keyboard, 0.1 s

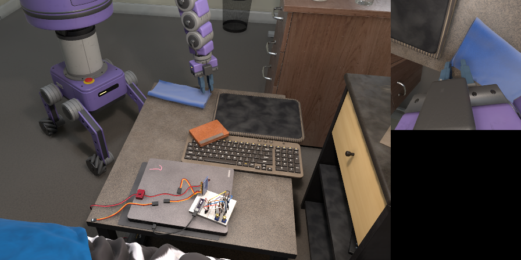R 46 699 1046, 14 99 -6, -92 11 -37, 24. Camera 1153, 0 66 75, 100 0 0

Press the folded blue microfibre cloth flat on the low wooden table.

> a2 r6 s2
